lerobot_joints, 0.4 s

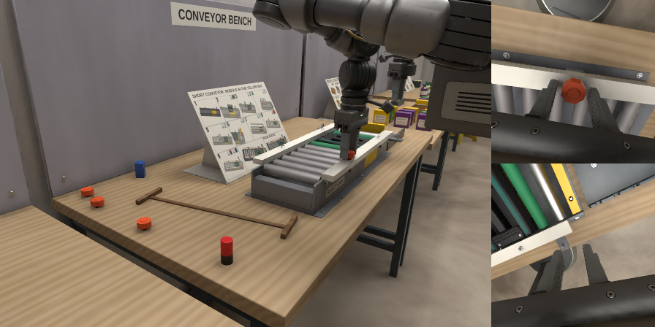R joints 126 51 -120 130 -75 16 -15, 410 -340 1047, 0 0 -100, 0 -100 0, 30. L joints 103 9 -109 136 -69 -4 -139, 338 98 942, 0 0 -100, -11 99 0, 44. Torso joints 754. Base. Camera -114 916 1214, 69 -65 -33, -69 -73 1
{"right_j1.pos": 126.1, "right_j2.pos": 51.4, "right_j3.pos": -120.4, "right_j4.pos": 130.3, "right_j5.pos": -75.1, "right_j6.pos": 15.7, "right_j7.pos": -14.7, "right_grip.pos": 27, "left_j1.pos": 102.5, "left_j2.pos": 8.8, "left_j3.pos": -109.2, "left_j4.pos": 135.9, "left_j5.pos": -69.3, "left_j6.pos": -3.6, "left_j7.pos": -139.2, "left_grip.pos": 40, "t1.pos": 754.4, "forward.pos": 0.0, "left.pos": 0.0, "turn_left.pos": 0.0}

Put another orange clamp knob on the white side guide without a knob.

{"right_j1.pos": 126.1, "right_j2.pos": 51.1, "right_j3.pos": -120.3, "right_j4.pos": 130.2, "right_j5.pos": -75.1, "right_j6.pos": 15.8, "right_j7.pos": -14.6, "right_grip.pos": 27, "left_j1.pos": 106.9, "left_j2.pos": 13.7, "left_j3.pos": -106.9, "left_j4.pos": 138.3, "left_j5.pos": -69.5, "left_j6.pos": 1.5, "left_j7.pos": -133.6, "left_grip.pos": 46, "t1.pos": 754.3, "forward.pos": -0.1, "left.pos": 0.0, "turn_left.pos": 0.0}
